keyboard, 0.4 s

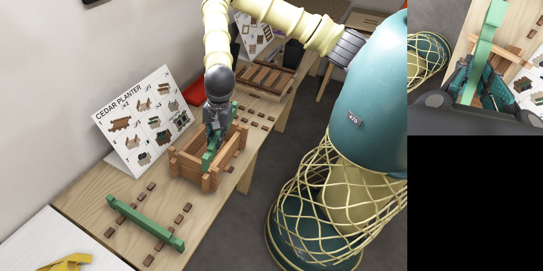R 43 625 607, -1 100 -1, -92 0 39, 19. Camera 854, 0 71 71, 100 0 0

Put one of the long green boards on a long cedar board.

> d12 f26 w13 e8 x19
